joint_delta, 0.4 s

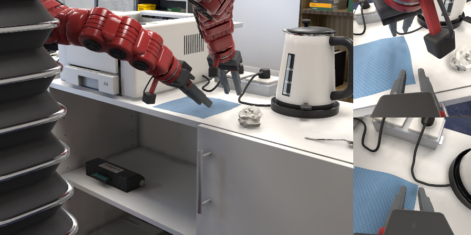R joints -54 -1 27 19 34 -16 38, 595 -37 847, 55 16 -82, 27 -96 -1, 24. L joints -65 -5 4 25 -40 -21 73, 452 -48 846, 76 -9 -64, -12 -99 0, 24. Torso joints 869. Camera -491 -834 1180, 70 65 -29, 68 -73 0

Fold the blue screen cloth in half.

R464511476469479522465500 L513508498475474525538500
